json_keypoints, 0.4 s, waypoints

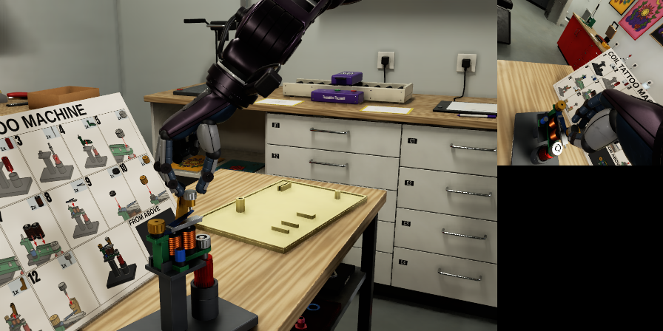R 596 37 200, 0 0 -100, 100 1 0, 13, tips 12 26 104, 20 52 105, 5 51 105, -9 35 47, -18 35 43. Base. Camera 551 677 402, -4 -96 -27, -100 4 0
{"arm": {"points": [596.4, 37.1, 319.5, 579.6, 36.7, 199.6, 612.2, 37.1, 199.4], "thumb": [12.0, 26.2, 104.0], "index": [19.7, 51.5, 105.1], "middle": [4.5, 51.2, 104.8], "ring": [-8.6, 34.8, 47.0], "little": [-18.3, 35.1, 42.6]}, "base": [0.0, 0.0, 0.000]}

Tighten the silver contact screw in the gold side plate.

{"arm": {"points": [595.0, 34.8, 315.3, 576.3, 18.4, 195.4, 612.6, 51.4, 195.3], "thumb": [12.4, 20.2, 104.1], "index": [19.7, 58.3, 105.1], "middle": [5.0, 58.7, 105.0], "ring": [-8.6, 33.7, 54.4], "little": [-17.9, 33.4, 48.4]}, "base": [0.8, -0.2, 0.000]}
